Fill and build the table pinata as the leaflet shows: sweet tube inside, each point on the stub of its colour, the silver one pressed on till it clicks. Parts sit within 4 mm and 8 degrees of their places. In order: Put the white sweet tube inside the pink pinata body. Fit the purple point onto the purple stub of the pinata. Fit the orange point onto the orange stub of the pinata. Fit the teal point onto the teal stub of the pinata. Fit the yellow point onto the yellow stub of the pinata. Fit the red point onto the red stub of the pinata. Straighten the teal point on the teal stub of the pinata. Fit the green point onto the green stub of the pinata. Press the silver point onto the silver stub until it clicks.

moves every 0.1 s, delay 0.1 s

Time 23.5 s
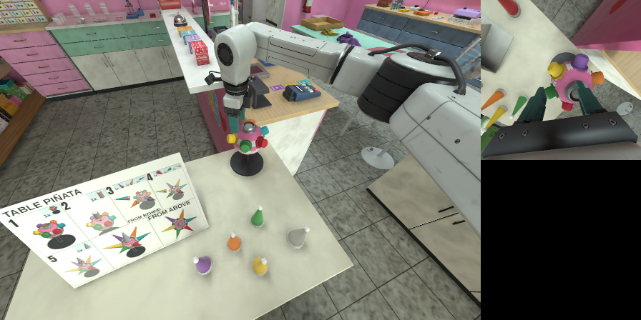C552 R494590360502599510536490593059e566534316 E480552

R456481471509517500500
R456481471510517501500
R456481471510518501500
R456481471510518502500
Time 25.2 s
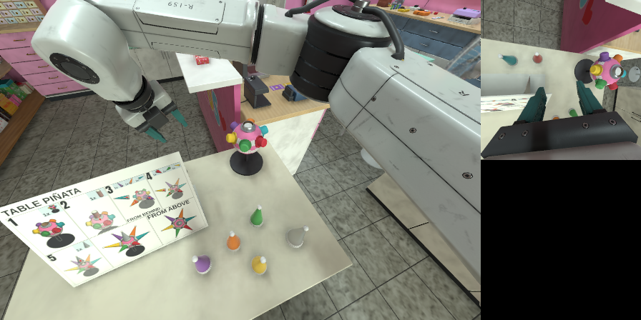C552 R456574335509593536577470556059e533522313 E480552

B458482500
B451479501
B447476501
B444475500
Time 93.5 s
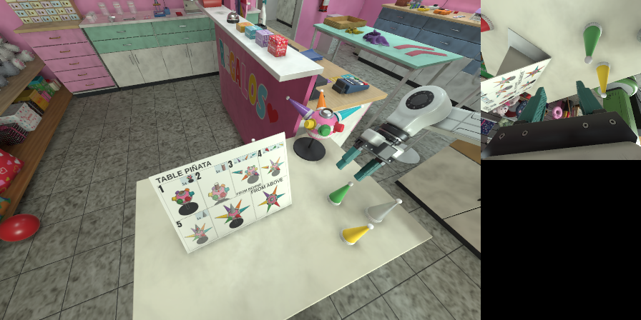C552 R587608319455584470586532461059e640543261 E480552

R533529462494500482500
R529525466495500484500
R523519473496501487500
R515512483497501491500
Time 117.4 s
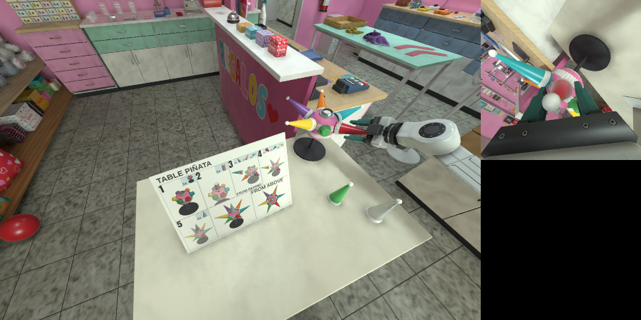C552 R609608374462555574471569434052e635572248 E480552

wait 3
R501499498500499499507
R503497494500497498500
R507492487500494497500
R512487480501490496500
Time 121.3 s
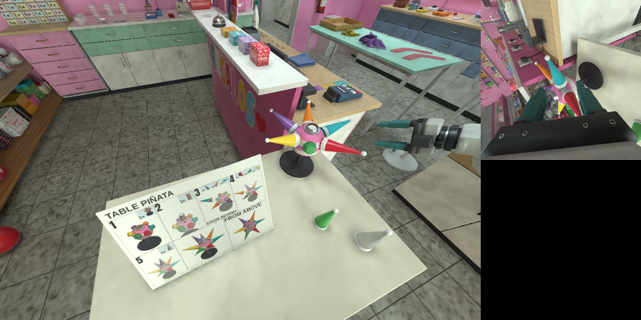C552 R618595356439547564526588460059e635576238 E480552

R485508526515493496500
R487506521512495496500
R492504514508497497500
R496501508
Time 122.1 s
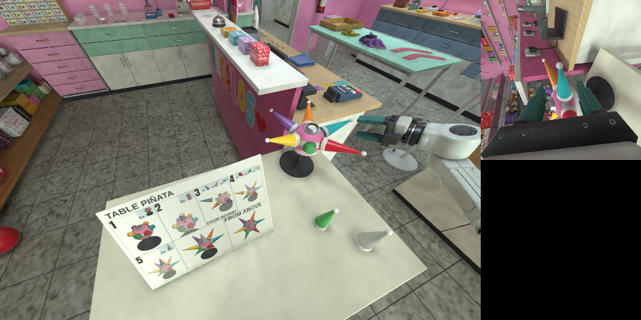C552 R611600370434535567536593487059e627583251 E480552

R500499500
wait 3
R498501501
R495502503
R488505507
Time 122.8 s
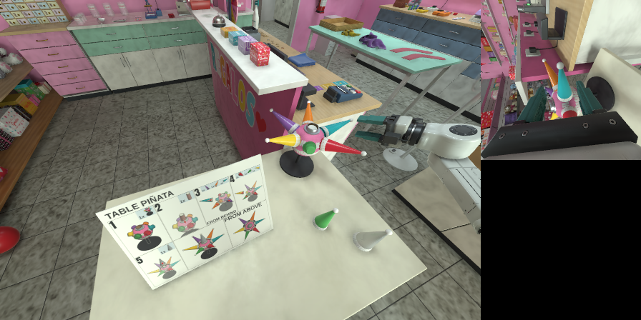C552 R611599370434535567536592487059e627583251 E480552

R483508511
R479510513500499499500
R478510514
R479510513
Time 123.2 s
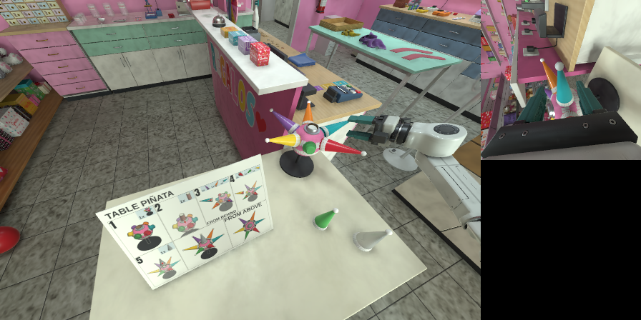C552 R603603375434535566537592487059e624584256 E480552

R481509512
R485507510
R488505508
R492503505
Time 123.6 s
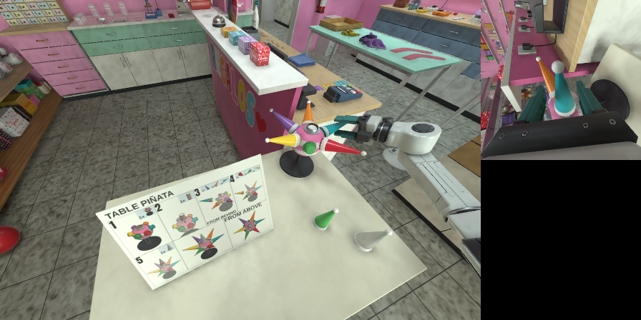C552 R595607380434535566537592487059e621585259 E480552

R496502503
R499501501
hold
hold
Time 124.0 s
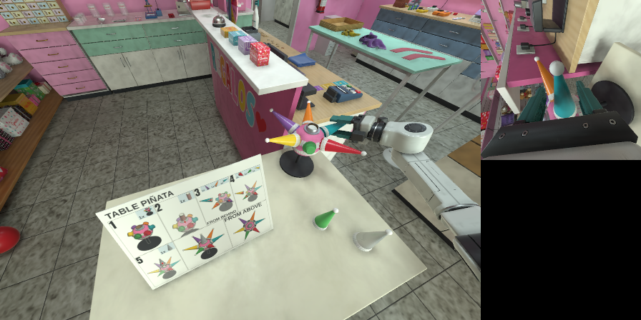C552 R594608381434535566537592487059e620586260 E480552

R500499500
R500499500500500500497
R500499500500500500509
R500499500
hold
R500499500500500500497
hold
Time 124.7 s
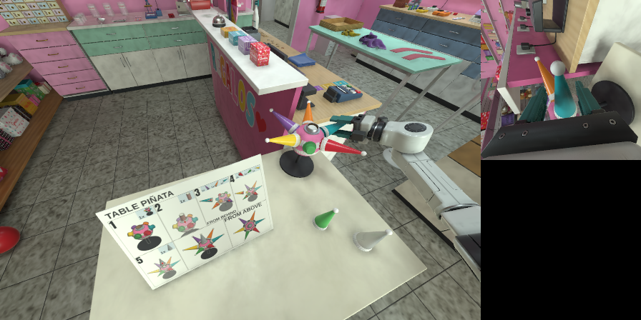C552 R594607381434535566537592487056e620586260 E480552

hold
hold
hold
R500500500500500500497
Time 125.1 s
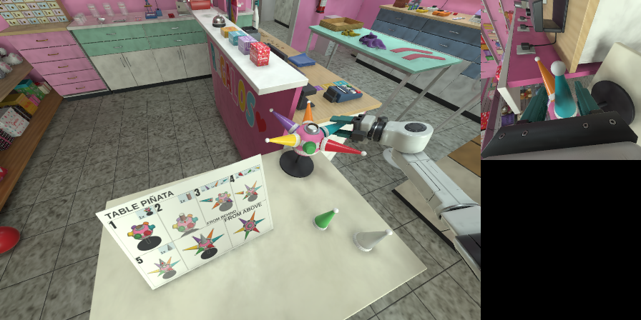C552 R594607381434535566537592487053e620585260 E480552

hold
R500500500500500500497
hold
R500500500500500500497
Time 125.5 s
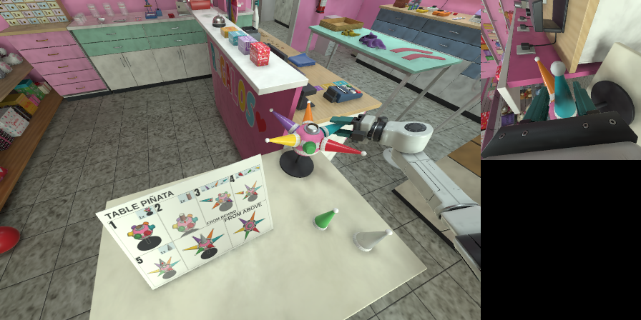C552 R594607381434535566537592487047e620585260 E480552

hold
R499499500500500500497
hold
R500500499500500500497
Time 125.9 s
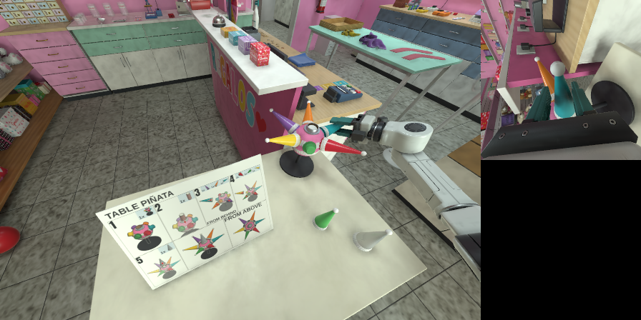C552 R593607381434535566537592487041e620585260 E480552

hold
R500500500500500500497
R500499500
R500499500500500500497
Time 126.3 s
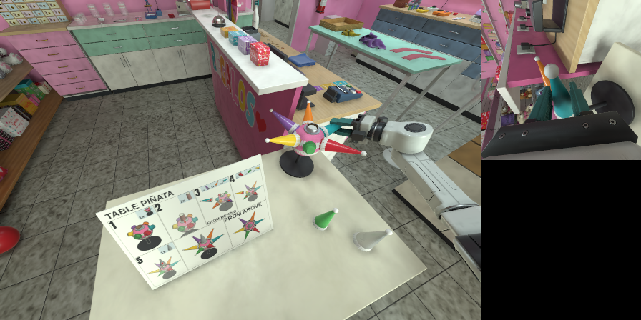C552 R594607381434535566537592487035e620586260 E480552

hold
hold
R501499500
R504498501
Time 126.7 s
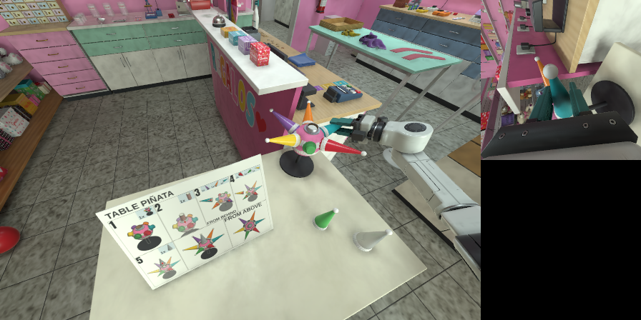C552 R594607381434536566537592487033e620585260 E480552

R508497502
R506497502
hold
R497500499
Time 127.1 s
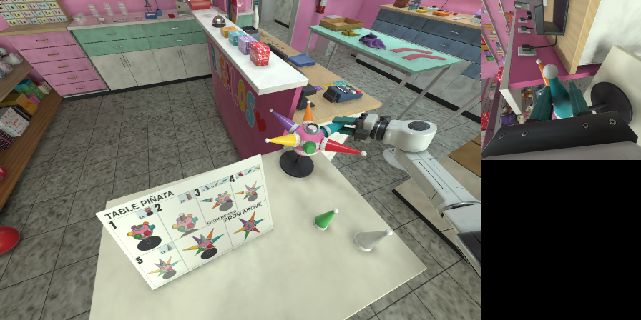C552 R596606382434536566537592487034e621584261 E480552

R495501498
R494502498
R495502498
R496501499
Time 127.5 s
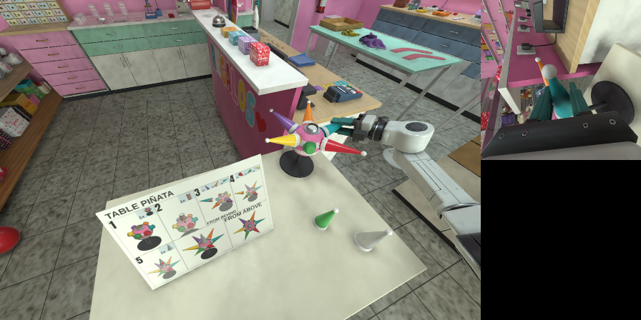C552 R594607381434535566537592487033e621585260 E480552

R497501499
R496503498
R495504498
R495504498
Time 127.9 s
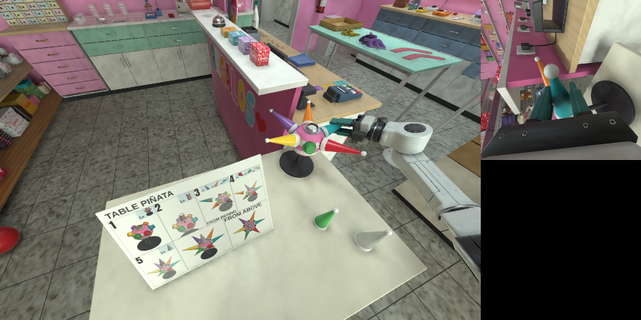C552 R593607381434535567536592487034e620586260 E480552

hold
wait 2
R496503498499499500518
hold
hold
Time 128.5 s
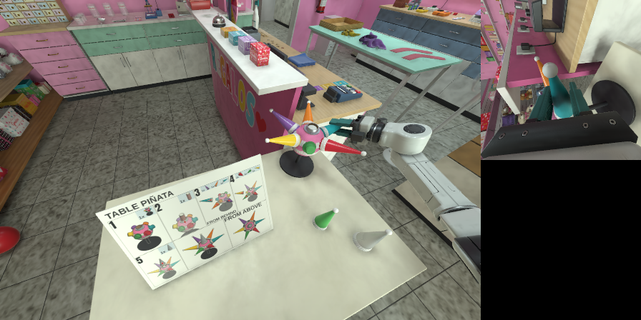C552 R593608381434535567536592487034e620586259 E480552

R496503499500499499500
R499500500
hold
hold
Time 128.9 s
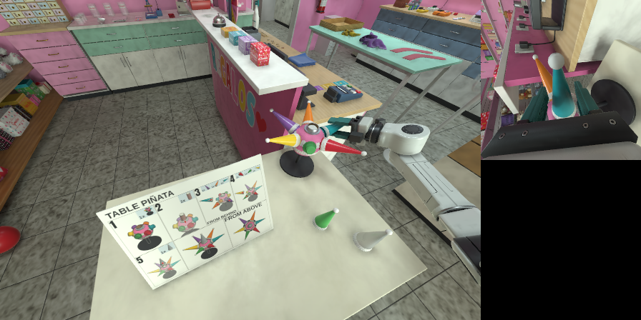C552 R592608380434536566537592487052e620587259 E480552

hold
hold
hold
R501500500
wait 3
R503497501
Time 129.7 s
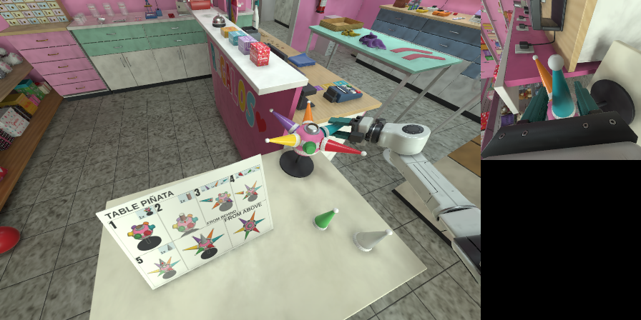C552 R592609380434536566537592487052e620586259 E480552

R505495502500500500497
R504496502500500500509
hold
hold
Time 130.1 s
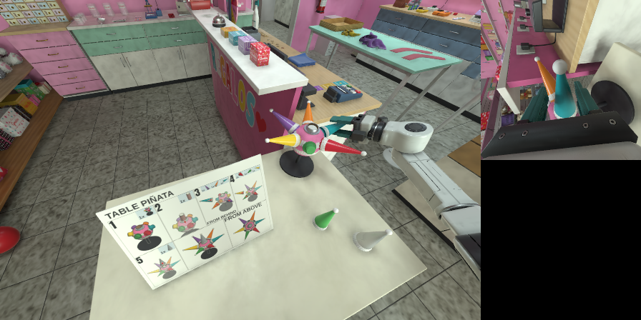C552 R594607381434536566537592487052e621585260 E480552

hold
R500499500500500500497
hold
hold
hold
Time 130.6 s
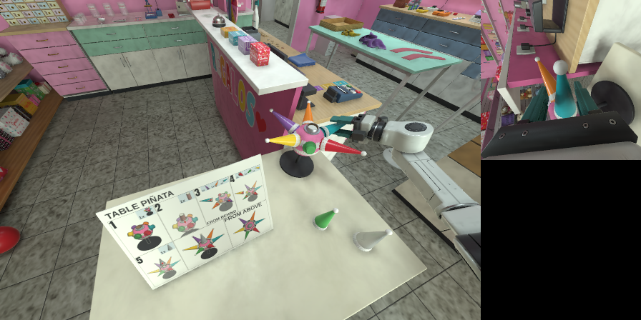C552 R594607381434536566537592487051e621585260 E480552

R500500500500500500509
R500500500500500500497
hold
hold
R500500499500500500509
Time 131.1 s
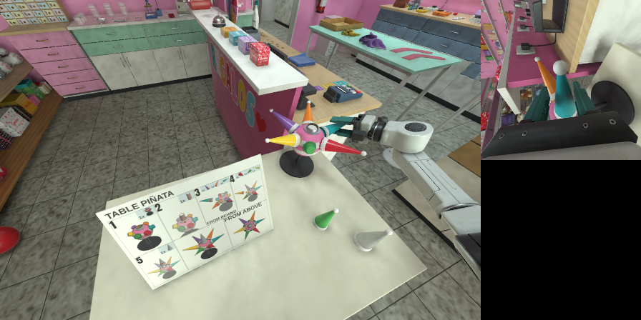C552 R594607381434536566537592487046e621585260 E480552

R500500499500500500509
R500499500500500500497
hold
hold
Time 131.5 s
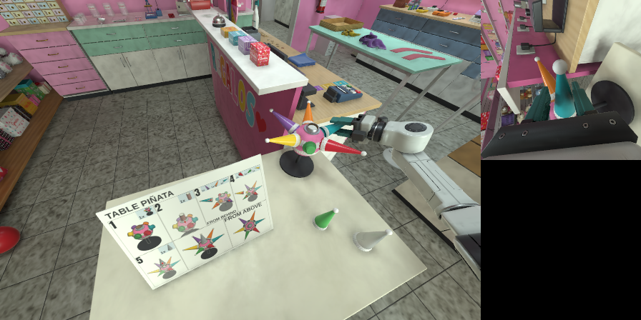C552 R594607381434536566537592487043e621585260 E480552

hold
R500500500500500500497
hold
R500500500500500500497
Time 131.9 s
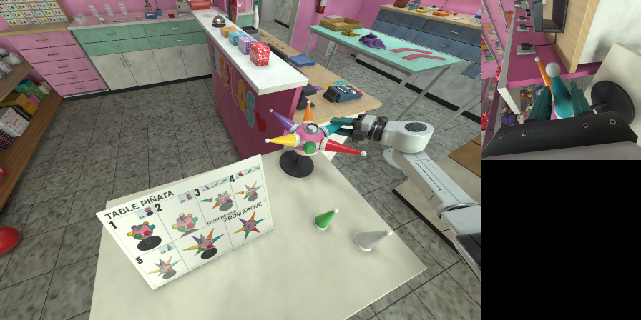C552 R594607381434536566537592487037e621585260 E480552

hold
R500500499500500500497
hold
hold
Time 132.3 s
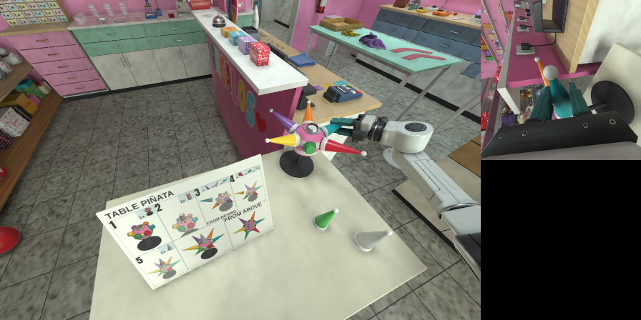C552 R594607381434536566537592487033e621585260 E480552

R500499500
R504498501
R507497503
R506497502
hold
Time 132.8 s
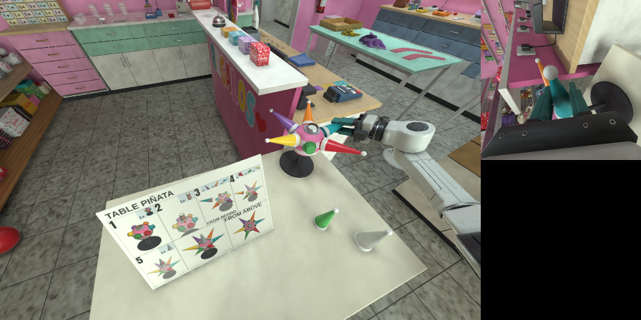C552 R596607381434536566537592487033e621585261 E480552

R497500499
R495502498
R494502498
R495501498
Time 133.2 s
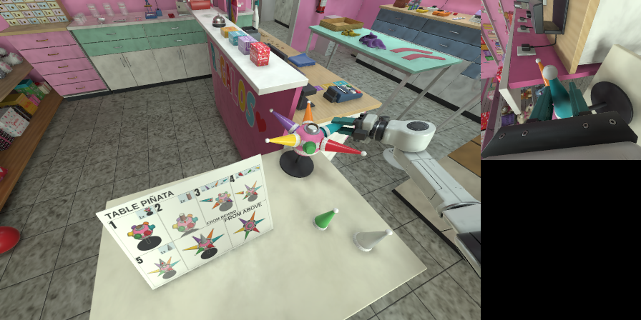C552 R595607381434536566537592487033e621585261 E480552

R496501499
R496501499
R495503498
R495504497
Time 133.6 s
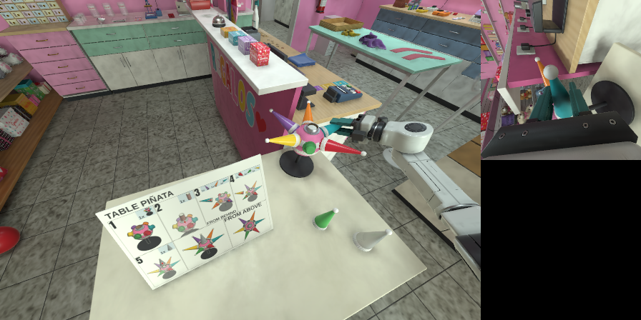C552 R594607381434536566536592487033e620586260 E480552

R495504498
R495504498500499500496
R495504498500499500509
hold
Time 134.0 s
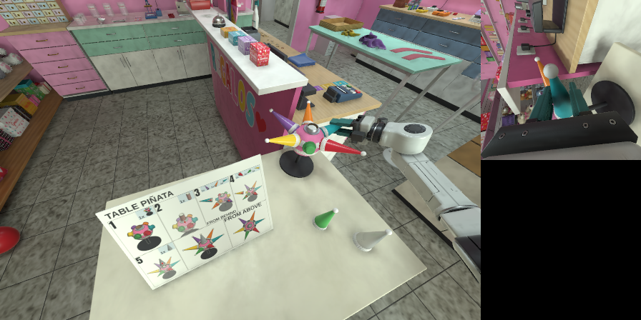C552 R594608381435535567536592487033e620586259 E480552

hold
hold
hold
hold
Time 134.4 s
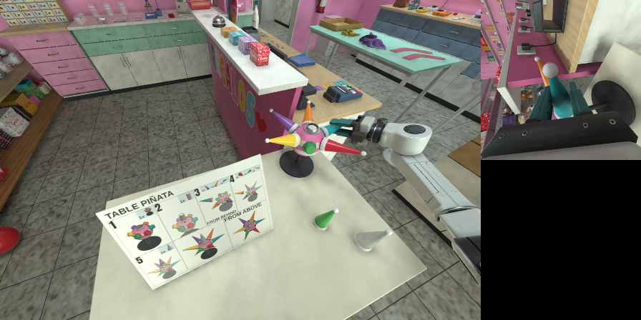C552 R593608381434535567536593487034e620587259 E480552

hold
R496503499499499499518
hold
hold
hold
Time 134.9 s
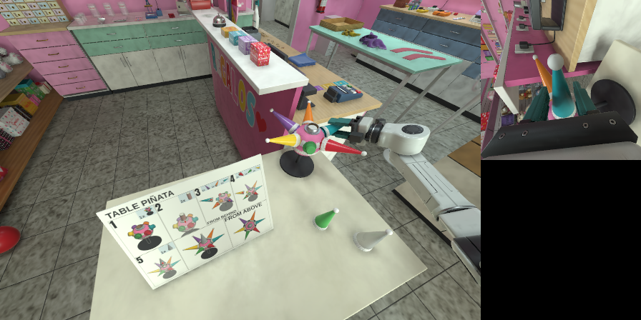C552 R592609380434536566536592487051e620587259 E480552

hold
hold
R503497501
R506495502500500500497
R505496502500500500509
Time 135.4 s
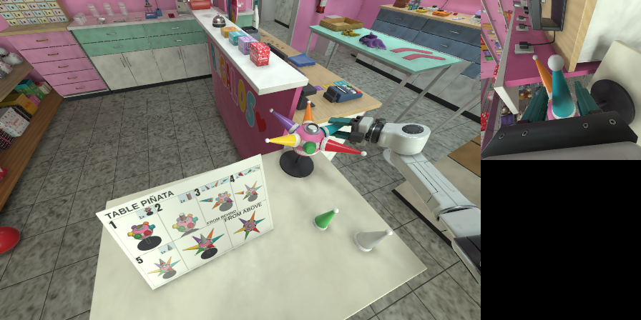C552 R593608380434536566537592487052e620586260 E480552

hold
hold
R500499500500500500497
hold
hold
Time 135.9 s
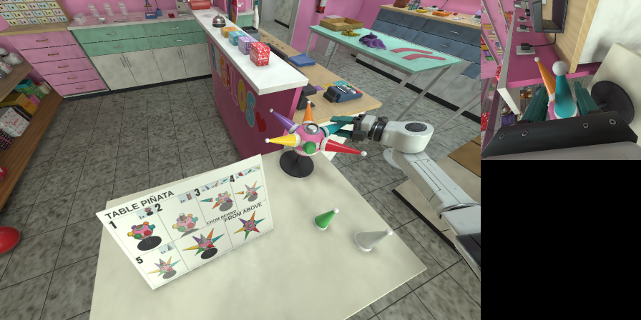C552 R594607381434536566537592487051e621585260 E480552

R500500500500500500509
hold
R500500499500500500497
hold
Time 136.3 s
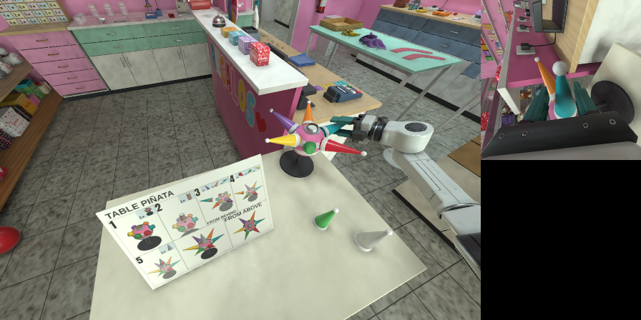C552 R594607381434536566537592487050e621585260 E480552

hold
hold
hold
R500500500500500500497
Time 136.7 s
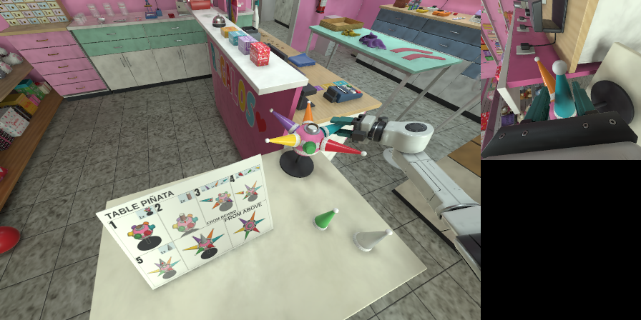C552 R594607381434536566537592487045e621585260 E480552

hold
R500499500500500500497
hold
R500499500500500500497
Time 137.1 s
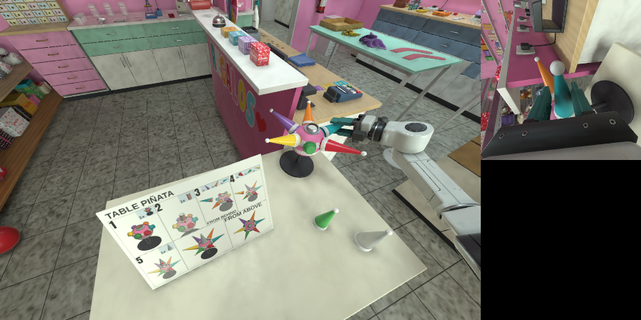C552 R594607381434536566537592487039e621585260 E480552

R500500500
R500500500500500500497
hold
hold
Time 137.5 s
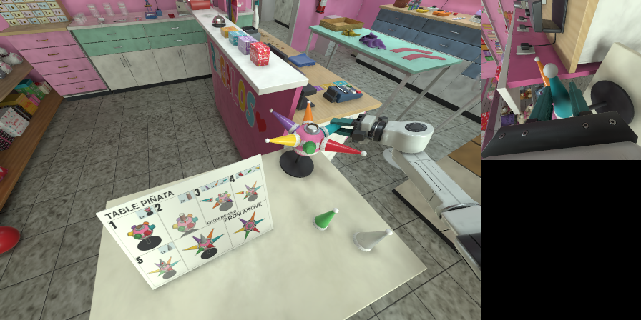C552 R594607381434536566537592487033e621585260 E480552

R500500500500500500497
hold
R500500500500500500496
R500499500500500500509
R504498501
R507496502
R506496502
R501498501
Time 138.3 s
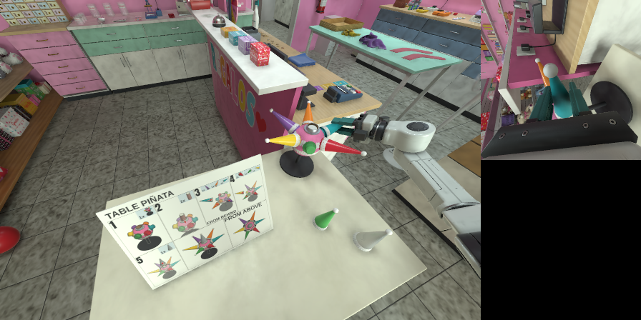C552 R596607381434536566537592487033e621584261 E480552

R497501499
R495502498
R494502498
R495501498
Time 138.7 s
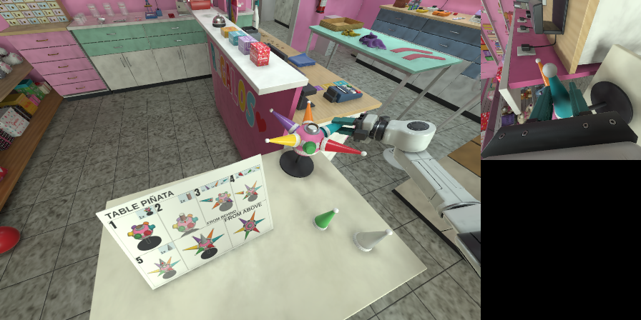C552 R595607381434536566537592487033e621585260 E480552

R496501498
R497501499
R496503499
R495504498
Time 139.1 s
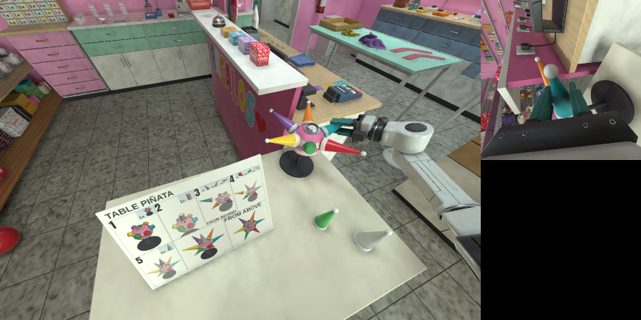C552 R594607381434536566536592486033e621585260 E480552

R495504498
hold
hold
R496503499500499499518
hold
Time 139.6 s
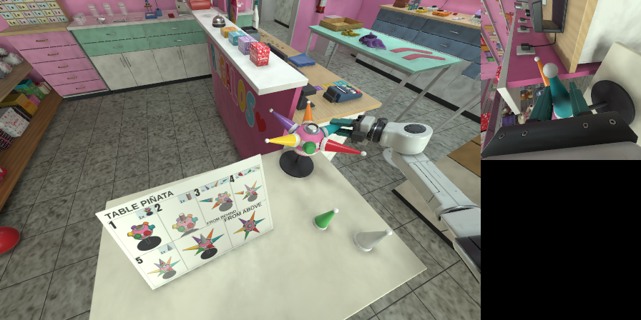C552 R594608381434535567536592487034e620586259 E480552

hold
hold
hold
R500500499
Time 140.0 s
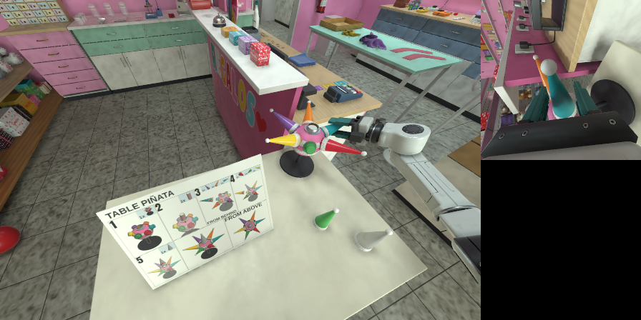C552 R593608380434536566537592487052e620586259 E480552

hold
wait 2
R502498498500500501507
R506496495
R512492487499500500500
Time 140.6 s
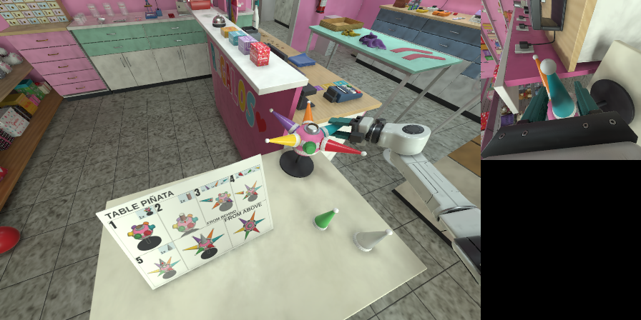C552 R593608380434535566536592487052e620587259 E480552

R518488479498500500500
R524484471493499501500
R526482467487498501500
R524481465483498502500
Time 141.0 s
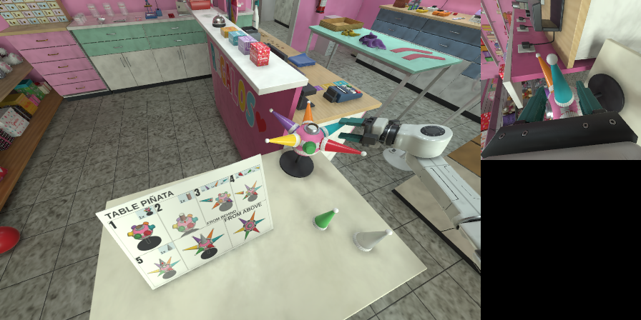C552 R600604372434538564536592483059e625584252 E480552

R521481465481498502500
R518482464480498502500
R517483463480498501500
R513485460480498501500
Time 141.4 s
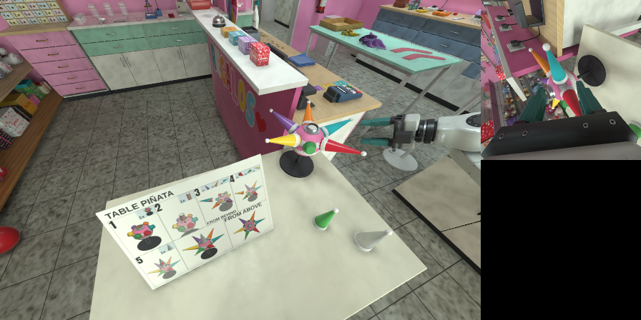C552 R609596357431551551534585460059e635573245 E480552

R511488459480499501500
R506494457480499501500
R501500456480499501500
R495508457480499501500
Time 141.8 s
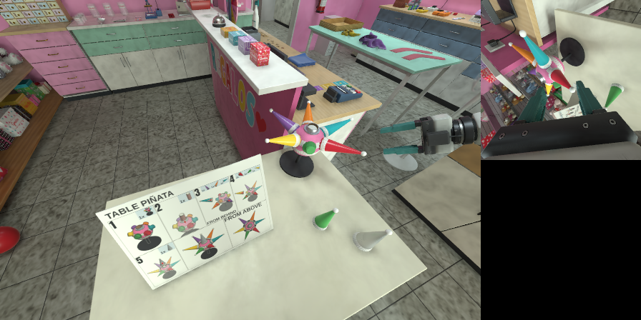C552 R614592340430563534533571438059e642562238 E480552

R490516459480499500500
R486523464480500500500
R484527468480500499500
R482530472480499499500
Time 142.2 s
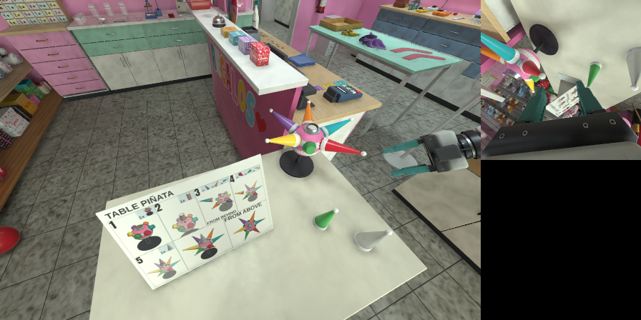C552 R610598323430569515533551421059e644559231 E480552

R481531475480500499500
R479532478480500498500
R479532480481500498500
R477533481481500498500
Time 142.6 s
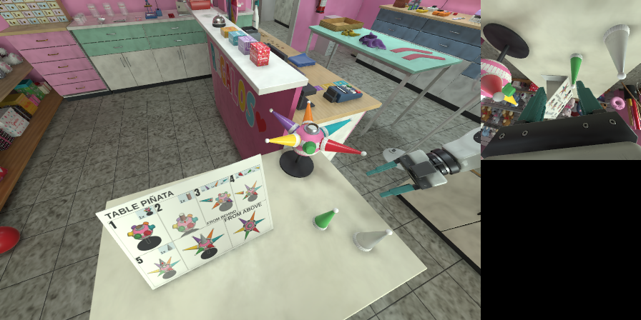C552 R602611312431572495533525409059e644560233 E480552

R476533482483500498500
R476529486488500498500
R479525489493500499500
R485517493
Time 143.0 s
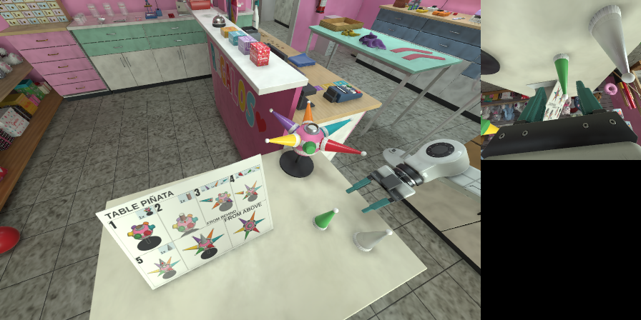C552 R592625305433571478534502406059e641564238 E480552

R492509497
R497503499
hold
hold
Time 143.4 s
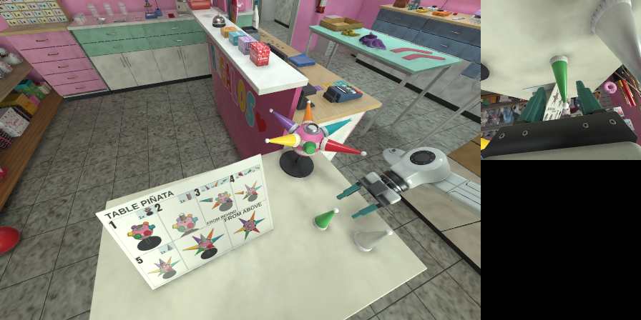C552 R588630303433570476534500406059e640567238 E480552

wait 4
R498501499
R494504497
R486510494
R479516492
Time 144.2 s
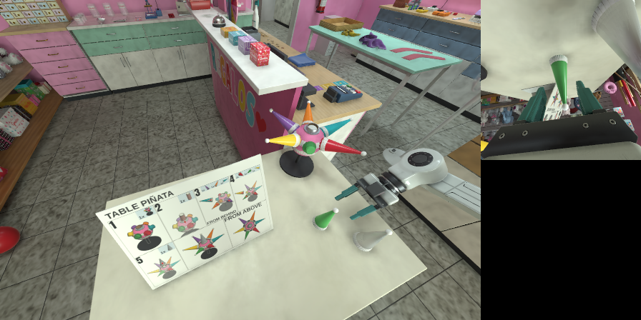C552 R586631302433570476534500406059e640567238 E480552

R474519491500500499500
R473520490
R477516492
R484513494e494512497
